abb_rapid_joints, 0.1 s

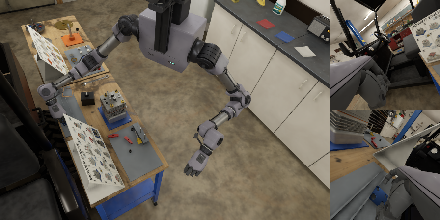R joints 20 35 56 71 -84 -94, 440 -468 25, -1 3 -100, 33 94 2, 38, tips 15 11 116, 24 85 121, 5 44 74, -11 40 66, -27 38 59. L joints -25 41 123 23 -36 23, 435 359 188, 32 -14 -94, -94 9 -34, 0, tips 21 -44 80, 20 -47 125, 5 -44 74, -11 -40 66, -27 -37 60. Torso joints 589. Base. Camera 933 397 1256, -58 -23 -78, -47 88 9
T_ROB_R: MoveAbsJ [19.8,34.8,56.0,71.5,-83.9,-94.2], vmax, fine, tool0;
T_ROB_R: g_MoveTo 38.4;
T_ROB_R: Set_thumb [15.1,10.8,116.5];
T_ROB_R: Set_index [24.1,84.7,121.1];
T_ROB_R: Set_middle [5.0,43.8,74.1];
T_ROB_R: Set_ring [-11.3,40.2,66.0];
T_ROB_R: Set_little [-27.0,37.6,59.3];
T_ROB_L: MoveAbsJ [-24.5,41.1,123.2,23.2,-35.7,23.3], vmax, fine, tool0;
T_ROB_L: g_MoveTo 0.0;
T_ROB_L: Set_thumb [21.1,-44.3,80.3];
T_ROB_L: Set_index [20.4,-47.4,124.6];
T_ROB_L: Set_middle [5.0,-43.5,74.1];
T_ROB_L: Set_ring [-11.3,-40.2,66.1];
T_ROB_L: Set_little [-26.9,-37.2,59.9];
Set_torso [588.8];
Set_base [0.0,0.0,0.0];

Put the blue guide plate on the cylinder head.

T_ROB_R: MoveAbsJ [20.1,34.3,55.4,70.4,-83.7,-96.3], vmax, fine, tool0;
T_ROB_R: g_MoveTo 33.1;
T_ROB_R: Set_thumb [15.0,13.7,111.1];
T_ROB_R: Set_index [24.0,80.7,114.1];
T_ROB_R: Set_middle [5.0,43.8,74.0];
T_ROB_R: Set_ring [-11.4,40.5,66.1];
T_ROB_R: Set_little [-27.1,37.6,59.1];
T_ROB_L: Set_thumb [21.1,-44.8,80.7];
T_ROB_L: Set_index [20.5,-47.3,125.0];
T_ROB_L: Set_middle [5.0,-43.5,74.0];
T_ROB_L: Set_ring [-11.3,-40.2,66.0];
T_ROB_L: Set_little [-27.0,-37.2,59.8];
Set_base [-0.1,-0.2,0.0];
